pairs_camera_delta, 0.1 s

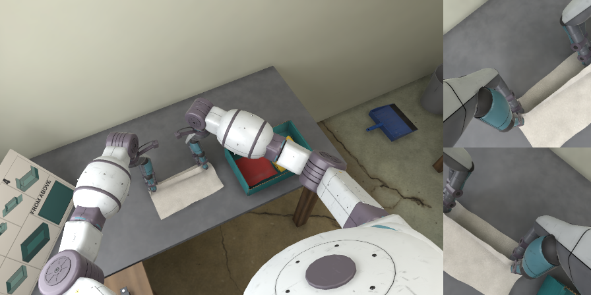R -72 64 1396, 30 88 36, -41 -22 89, 0, tips 20 47 154, 30 64 155, 5 61 155. L -258 143 1355, 30 88 36, 21 31 -93, 0, tips 21 -46 154, 29 -62 155, 6 -60 153. Base. Camera 2007, -4 -52 -85

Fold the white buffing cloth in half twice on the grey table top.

R: position x=+1 y=+0 z=+6 rotation rx=-1.5 ry=+1.2 rz=-0.7 grip=+1 thumb thumb_x=+3 thumb_y=+14 thumb_z=-5 index index_x=-1 index_y=-10 index_z=-3 middle middle_x=+0 middle_y=-2 middle_z=-1 | L: position x=-2 y=+0 z=+5 rotation rx=-2.4 ry=+0.7 rz=-0.3 thumb thumb_x=+1 thumb_y=-14 thumb_z=-4 index index_x=-1 index_y=+9 index_z=-3 middle middle_x=+1 middle_y=+1 middle_z=+0
